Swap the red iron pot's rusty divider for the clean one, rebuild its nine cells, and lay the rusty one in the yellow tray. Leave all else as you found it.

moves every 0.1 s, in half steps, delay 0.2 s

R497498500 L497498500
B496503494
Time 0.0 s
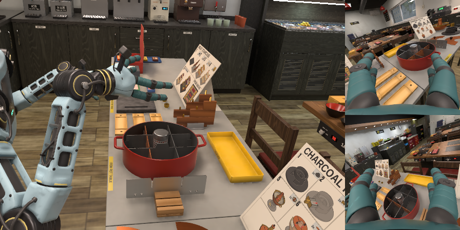C526 R489566439567512573568531433111t519434631i519566631m481566631r481434631e436623361 L437617548588510454453524415112t519566631i519434631m481434631r481566631e329644537

B487511481
B479518469
B478519468
R491496502 B485512480
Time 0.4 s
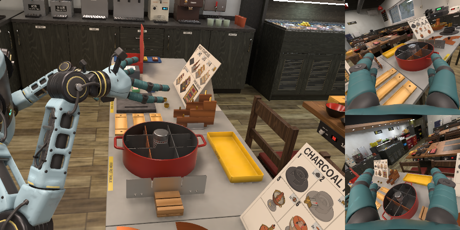C526 R485566435569512571565532431111t519434631i519566631m481566631r481434631e431623359 L437617546586511451450524417112t519566631i519434631m481434631r481566631e329644538

L506502500
hold
hold
hold
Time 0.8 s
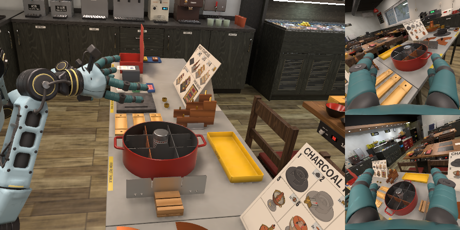C526 R476565431573512567562531428111t519434631i519566631m481566631r481434631e417623357 L433616544584510447446524420112t519566631i519434631m481434631r481566631e326644542

hold
hold
hold
hold
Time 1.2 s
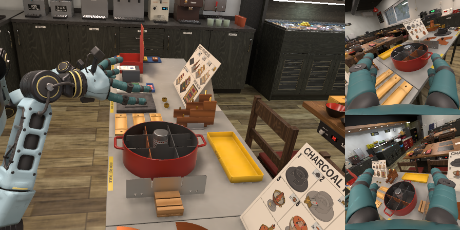C526 R477565431573512567562531428111t519434631i519566631m481566631r481434631e418623357 L434616544584510447446524420112t519566631i519434631m481434631r481566631e327644542

hold
hold
R499510508495502504500t500502500i500498500m500498500r500502500
R504522520492504509500t500512500i500488500m500488500r500512500
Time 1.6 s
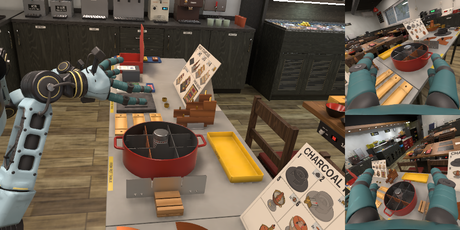C526 R477566431573512567562531428111t519434631i519566631m481566631r481434631e418623357 L435617544584510447446524420112t519566631i519434631m481434631r481566631e327644542

R510542536486506514500
R512556551481510521500t500511500i500489500m500489500r500511500
R512572561475512526500t500511499i500490499m500490499r500510499
R512580566473514530500t500511500i500489500m500489500r500511500
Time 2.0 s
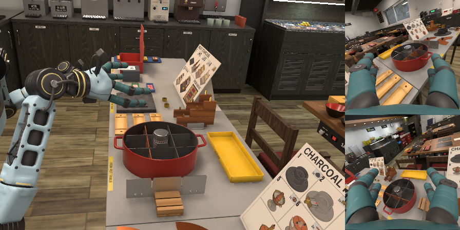C526 R478570435573519565558531425094t519445631i519556632m481556632r481444632e419621357 L434616544584510447446524420112t519566631i519434631m481434631r481566631e327644542

R513584568472514532500t500511500i500489500m500489500r500511500
R513586571470514533500t500512500i500488500m500488500r500512500
R513586573470514533500t500512500i500489500m500489500r500511500
R514588575468514533500t500512500i500489500m500489500r500511500
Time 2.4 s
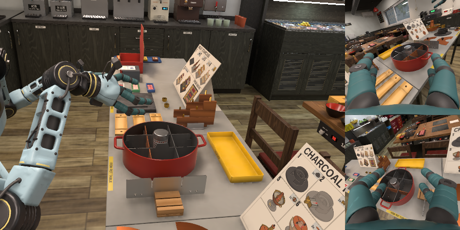C526 R481584445573540555547528417070t519458631i519544631m481544631r481456631e427614360 L434616544584510447446524419112t519566631i519434631m481434631r481566631e327644542

R514588575468514533500t500512500i500488500m500488500r500512500
R514588575469514532500t500512500i500488500m500488500r500512500
R514586575470514533500t500512500i500488500m500488500r500512500
R514586575470514533500t500511500i500487500m500487500r500513500
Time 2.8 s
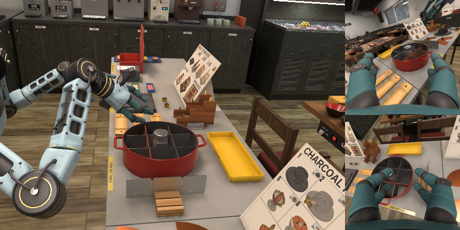C526 R484599457567562540535521409043t519472631i519531632m481531632r481469631e437613374 L434617544584510447446524419112t519566631i519434631m481434631r481566631e326644542

R514586575470516533500t500506500i500489500m500489500r500511500
R514588575471514530500t500504500i500494500m500494500r500506500
R513586571474514528500t500504499i500495498m500495498r500505498
R512584563477510525500t500501500i500498500m500498500r500502500
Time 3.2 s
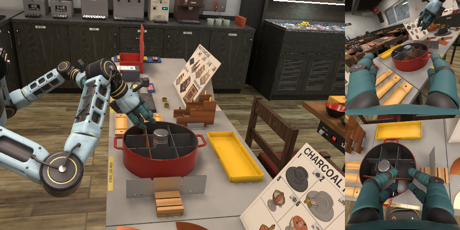C526 R486614469557579523524511404018t519484631i519518632m481518632r481482632e442612391 L434617544584510447446524419112t519566631i519434631m481434631r481566631e326644542

R510576552484508519500e498496565
R507568542489504512500
R505552527
R501538517
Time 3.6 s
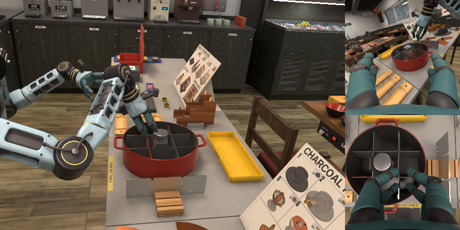C526 R489627479546588509518501402013t519486631i519515631m481515631r481485631e443611406 L434617544584510447446524419112t519566631i519434631m481434631r481566631e326644542

R499522508
hold
hold
hold
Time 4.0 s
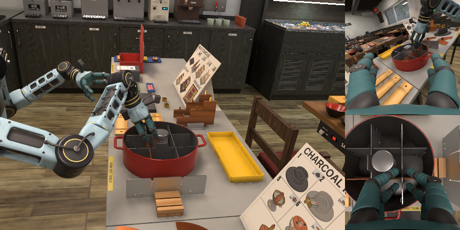C526 R489634482545589507517499402014t519485631i519515632m481515632r481485632e442612410 L434617544584510447446524419112t519566631i519434631m481434631r481566631e326644542

hold
hold
hold
R497498497
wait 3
R497512497500502500500
R497528497
R496548498
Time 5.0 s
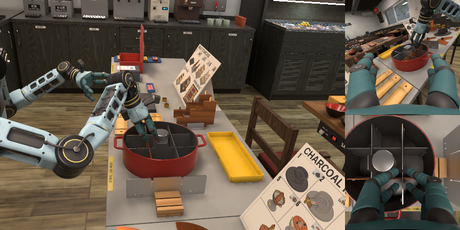C526 R489634482545589508517500402014t519485631i519515632m481515632r481485632e442613410 L434617544584510447446524420112t519566631i519434631m481434631r481566631e326644542

R496562498
R496564498
R495562497
R497550497
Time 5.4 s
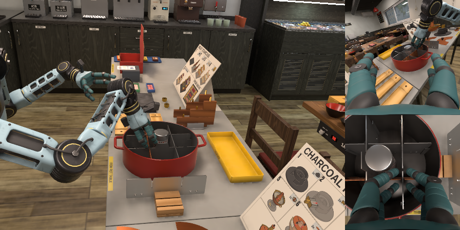C526 R489642482545589507516499401014t519485631i519515632m481515632r481485632e441616409 L434617544584510447446524420112t519566631i519434631m481434631r481566631e326644542

R497538497
R499524496
Re502498496
hold
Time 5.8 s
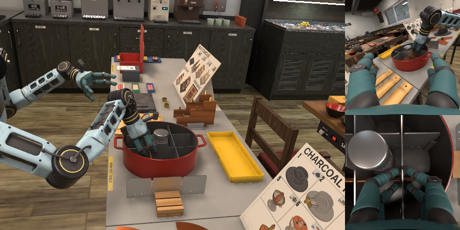C526 R488650482545589507517499401014t519485631i519515632m481515632r481485632e439619408 L434617544584510447446524420112t519566631i519434631m481434631r481566631e326644542

hold
R499498498
hold
Rt500505500i500494500m500494500r500506500
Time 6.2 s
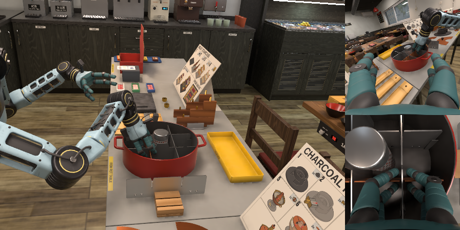C526 R488651482545589507517499401014t519485631i519515632m481515632r481485632e439619407 L434617544584510447446524420112t519566631i519434631m481434631r481566631e326644542

hold
Rt500506500i500494500m500494500r500506500
Rt500506500i500494500m500494500r500506500
Rt500506500i500494500m500494500r500506500
Rt500504498i500493497m500493497r500507497
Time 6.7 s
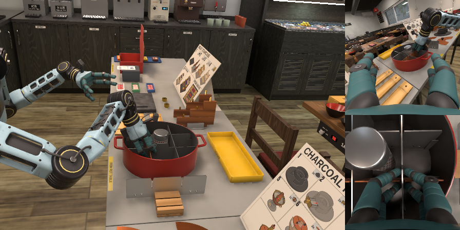C526 R488651482545589507517499401003t519491631i519510632m481510632r481490632e439619407 L434617544584510447446524420112t519566631i519434631m481434631r481566631e326644542

Rt500515491i500476485m500476485r500523486
Rt500525482i500462469m500462469r500537470
Rt500530477i500458461m500458461r500542461
Rt500529479i500459463m500459463r500541463
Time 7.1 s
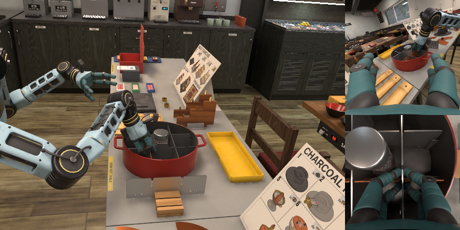C526 R488651482545589507517499401000t519494630i519506631m481506631r481494631e439619407 L434617544584510447446524419112t519566631i519434631m481434631r481566631e326644542

R499492498500500500500t500528480
R499484498
R499472498
R499460498
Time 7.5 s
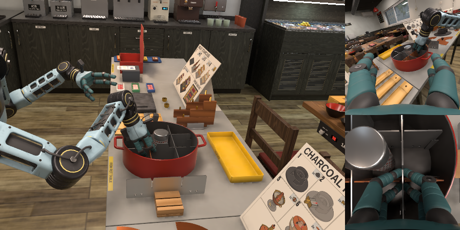C526 R488651482545589507517499401000t519495630i519506631m481506631r481494631e439619407 L434617544584510447446524420112t519566631i519434631m481434631r481566631e326644542

R499450498
R499438498
R497430500
R497422500
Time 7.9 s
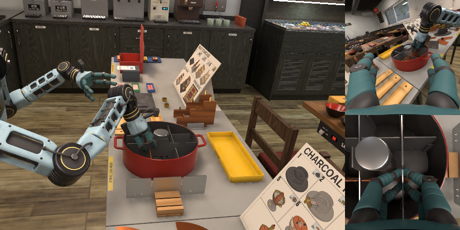C526 R489645482544589507517499401000t519495630i519506631m481506631r481494631e440618408 L434617544584510447446524420112t519566631i519434631m481434631r481566631e326644542

R497422500
R496428498
R497438497e512468508
R497452497
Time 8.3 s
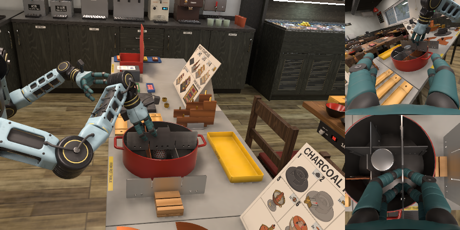C526 R488633482544589507517499401000t519495630i519506631m481506631r481494631e442613410 L434617544584510447446524420112t519566631i519434631m481434631r481566631e326644542

R500466497
hold
hold
hold
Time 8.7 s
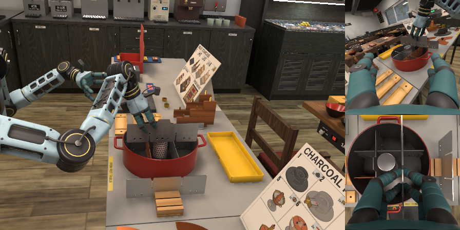C526 R488626482544589507517499401000t519495630i519506631m481506631r481494631e443609412 L434617544584510447446524420112t519566631i519434631m481434631r481566631e326644542

hold
R500496482 L506500492500496506500t500488500i500512500m500512500r500488500
R503498461 L515500484501492510500
R510498428 L529502473501486520500t500489500i500511500m500511500r500489500
R515500403 L540504463501480526500t500489499i500510499m500510499r500490499
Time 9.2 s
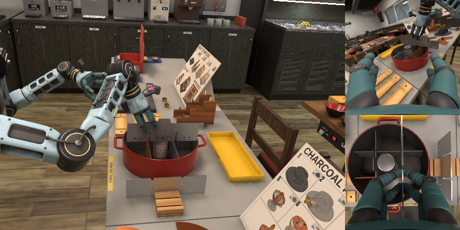C526 R489625481544589507517499401000t519495630i519506631m481506631r481494631e444609411 L435617544584511447446523419105t519560632i519439632m481439632r481561632e326644542

R517502381500500497500 L549506456500474534500t500489500i500511500m500511500r500489500
R515504369e488516387 L554506452500470537500t500489500i500511500m500511500r500489500
R515504361e481510379 L557506449500468537500t500488500i500512500m500512500r500488500
R516504358e474504380 L557506449500468537500t500488500i500512500m500512500r500488500
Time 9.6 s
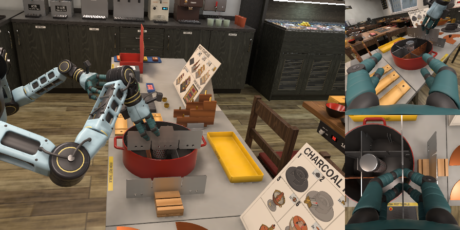C526 R491626466545589507517500401000t519495630i519506631m481506631r481494631e443612400 L442618538587524457452515413078t519546631i519452631m481452631r481548631e328642546

R514502356e465500382 L558506451500468537500t500488500i500511500m500511500r500489500
R514504356e458494383 L558504454501468538500t500488500i500512500m500512500r500488500
R512512363t500527481i500459462m500459462 L558504454501468538500t500488500i500512500m500512500r500488500
R510526376500500497500 L559504452500468540500t500488500i500512500m500512500r500488500
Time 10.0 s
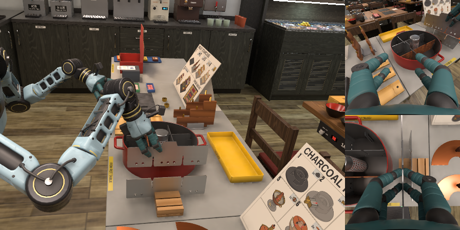C526 R494627443545589508517500401000t519495630i519506631m481506631r481494630e440613380 L452621531586543471466506406051t519532631i519465631m481465631r481535631e339640551

R508542404 L561506451500468540500t500489500i500513500m500513500r500487500
R505554432 L561508448500468540500t500495500i500512500m500512500r500488500
R503556461 L561508448501468538500t500496500i500506500m500506500r500494500
R502552480 L561508448501470538500i500502499m500502499r500498499
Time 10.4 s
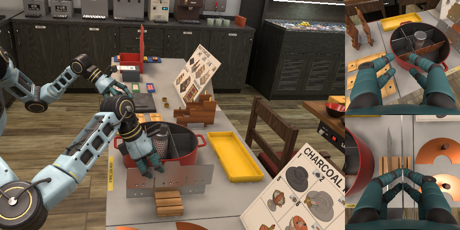C526 R496632424546588508517500401000t519495630i519506631m481506631r481494630e431612363 L462622523578561486482500402024t519518631i519478631m481478631r481522631e360638550

R499540493 L559508449501470538500t500492497i500509496m500509496r500491496
R497530500 L558508451501470538500t500498499i500503499m500503499r500497499
R496516501 L556510452500470537500t500495498i500510497m500510497r500490497
L552514453500474534500t500492497i500514495m500514495r500486495
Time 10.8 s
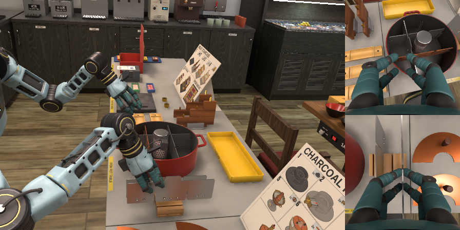C526 R497641421546588508517500401000t519495630i519506631m481506631r481494630e427614358 L472625516564577498499498400011t519513630i519486630m481486630r481514630e381632542

L546526458499478527500t500503502i500497502m500497502r500503502
L537538466500484518500t500505502i500493503m500493503r500507503
L526540475
L517534486
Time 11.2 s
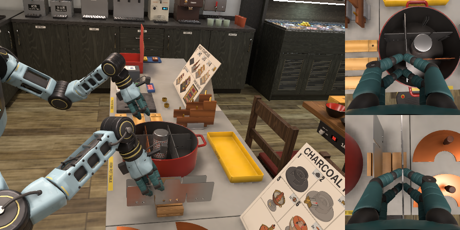C526 R497643420546588508517500401000t519495630i519506631m481506631r481494630e426614358 L481628508548588507514500401002t519510630i519492629m481491629r481509629e395623531

L508522494
hold
hold
L497500500
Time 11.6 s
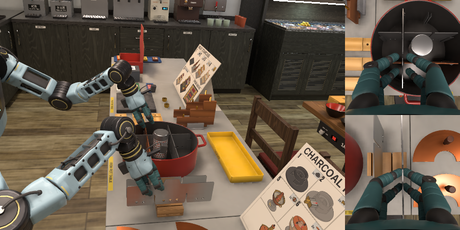C526 R497642421546588508517500401000t519495630i519506631m481506631r481494630e426614358 L484633506545589508517500402013t519515631i519485631m481485631r481515631e397622527

L497498500500500500500
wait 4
R497496503 L494496502
R497496505
hold
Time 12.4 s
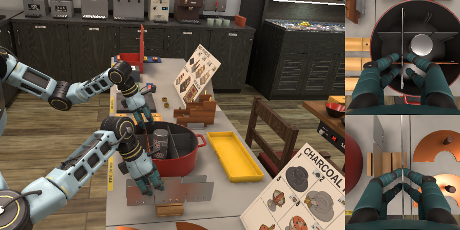C526 R497642421546588508517500401000t519495630i519506631m481506631r481494630e426614358 L484634506545589508517500401014t519515631i519485631m481485631r481515631e397622527

hold
hold
hold
R496498501
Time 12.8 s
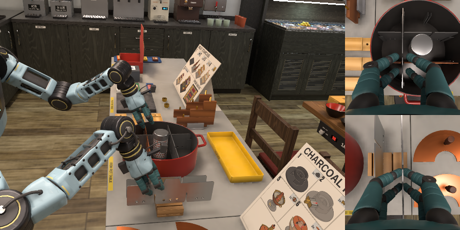C526 R497642421546588508517500401000t519495630i519506631m481506631r481494630e426614359 L484633506545589508517500401014t519515631i519485631m481485631r481515631e397622527

R496502501500500497500
R494506502
R494508502500500494500
R496510501
R496510501t500526482i500459461r500540462
R496512501
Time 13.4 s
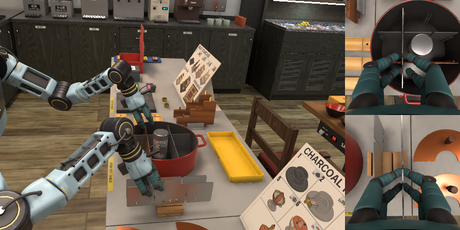C526 R497644421547588508517500401000t519495630i519506631m481506631r481494630e426615358 L484633506545589508517500401014t519515631i519485631m481485631r481515631e397622527

R497512503
R497496500
R498496501
hold
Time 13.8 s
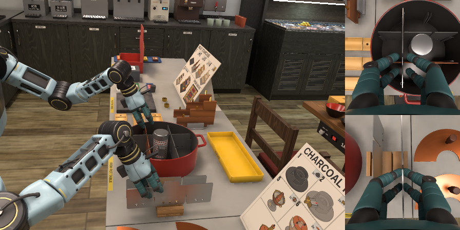C526 R496645421548587508517500401000t519495630i519506631m481506631r481495630e425615358 L483633506545589508517500401014t519515631i519485631m481485631r481515631e397622527

hold
hold
hold
hold
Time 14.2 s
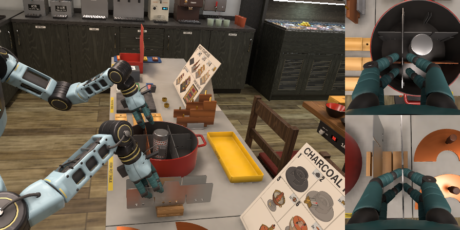C526 R496645421548588508517500401000t519495630i519506631m481506631r481495630e425615358 L484633506545589508517500401014t519515631i519485631m481485631r481515631e397622527

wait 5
R497498500
hold
hold
R497498500
R497498500500502500500
hold
hold
R497498500
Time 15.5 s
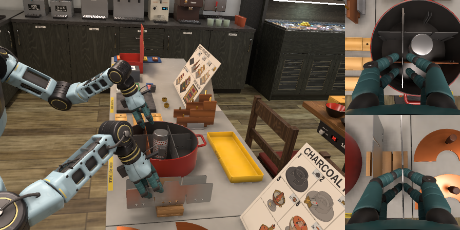C526 R496645421548588508517500401000t519495630i519506631m481506631r481495630e425615358 L484633506545589508517500401014t519515631i519485631m481485631r481515631e397622527

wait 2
R497500500
R497504500
R497510500
R497514500
R498518501
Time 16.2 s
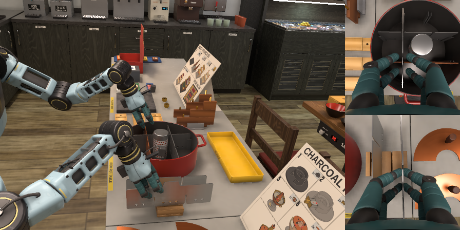C526 R496645421548588508516500401000t519495630i519506631m481506631r481495630e425615358 L484633506545589508517500401014t519515631i519485631m481485631r481515631e397622527

R500498500500500500500
hold
hold
hold
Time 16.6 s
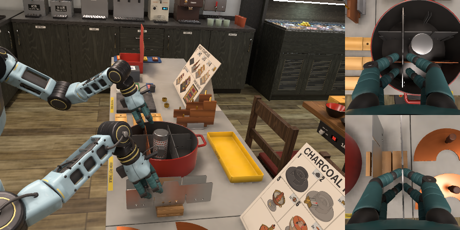C526 R496645421548587508516500401000t519494630i519506630m481506631r481495630e424615358 L483633506545589508517500401014t519515631i519485631m481485631r481515631e397622527

hold
hold
hold
R498498501t500526483i500459460m500459460r500540463
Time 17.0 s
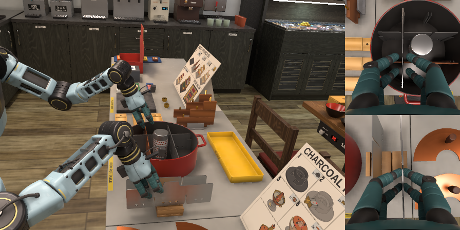C526 R496645421548588508516500401000t519494630i519506630m481506630r481495630e425615358 L484633506545589508517500401014t519515631i519485631m481485631r481515631e397622527

hold
R498496501
hold
R497498503
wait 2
R497496503
R495496504
R495498504499500498500
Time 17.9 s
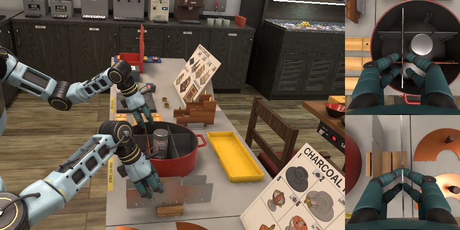C526 R496645421548588508516500401000t519494630i519506630m481506630r481494630e425615358 L484633506545589508517500401014t519515631i519485631m481485631r481515631e397622527

hold
hold
hold
hold
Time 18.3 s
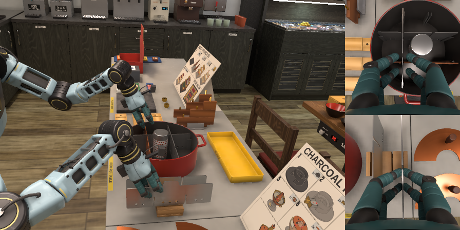C526 R496645421548587507516500401000t519494630i519506630m481506630r481494630e425616358 L484633506545589508517500401014t519515631i519485631m481485631r481515631e397622527

R497502500
R497506500
R496510501
R497516503
R498520501
R500498500
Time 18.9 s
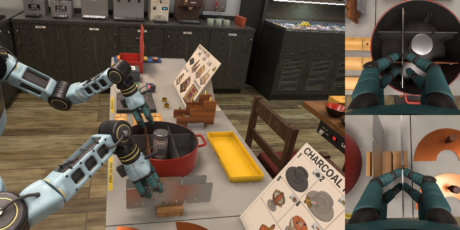C526 R496645421548587507516499401000t519494630i519506630m481506630r481494630e425616358 L483633506545589508517500401014t519515631i519485631m481485631r481515631e397622527

R500496500
Rt500528480i500460463m500460463
hold
hold
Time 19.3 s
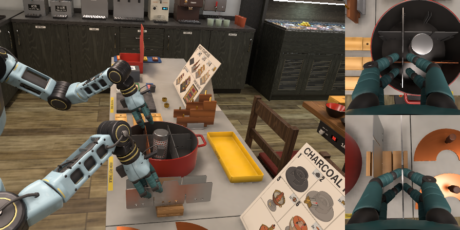C526 R496645421548587507516499401000t519494630i519506630m481506630r481494630e425616358 L484633506545589508517500401014t519515631i519485631m481485631r481515631e397622527

hold
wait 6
R499496498500500500500
hold
R500498497
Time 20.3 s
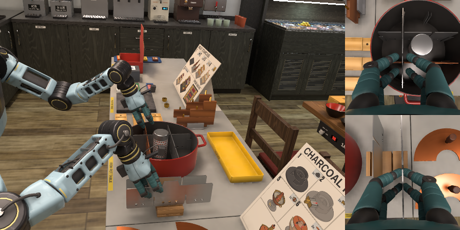C526 R496645421548587507516499401000t519494630i519506630m481506630r481495630e425616358 L484633506545589508517500401014t519515631i519485631m481485631r481515631e397622527

R499498498500500500500
R499498498
hold
hold
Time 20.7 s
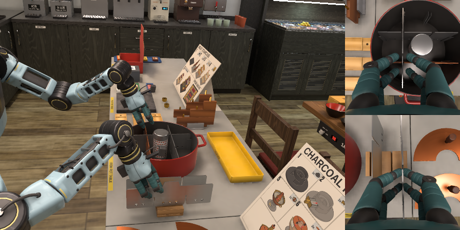C526 R496645421547588507516500401000t519494630i519506630m481506630r481494630e425616358 L484633506545589508517500401014t519515631i519485631m481485631r481515631e397622527

hold
R497500500
R497504500
R497508500
R497514500
R497518500
R498498501
